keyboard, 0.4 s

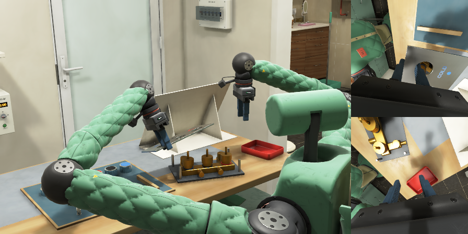R 251 548 1803, 0 100 0, -23 0 97, 50. L -49 580 1568, 39 91 -13, -40 30 87, 27. Camera 737, -1 29 96, 100 3 0

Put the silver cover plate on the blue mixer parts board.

L> a32 r5 s25 i3 q2 j6 x27
